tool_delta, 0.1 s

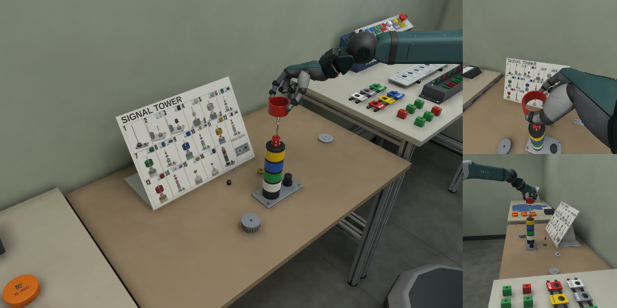R 134 485 870, -52 76 -39, -60 0 80, 32, tips 15 14 124, 15 79 125, 6 45 63. Base. Camera 827, 0 61 80, 100 -1 0

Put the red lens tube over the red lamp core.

R496499504500500500485t501515498i502485498m500500501 B500500500
